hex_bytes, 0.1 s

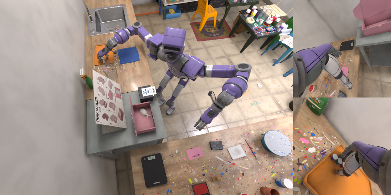R -461 1042 969, -20 97 14, -91 -13 -39, 41, tips 15 19 125, 21 74 125, 4 75 126, -13 76 121. L 342 897 278, 0 100 0, 69 0 73, 96, tips 15 12 123, 21 -106 124, 4 -106 125, -13 -107 122. Base. Camera 1065, -3 89 45, 100 3 0

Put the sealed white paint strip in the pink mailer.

8008008008008008009868038157FC8008008008007E68008007F4800800800800800800800000800800800800800800800800800800800800800800800
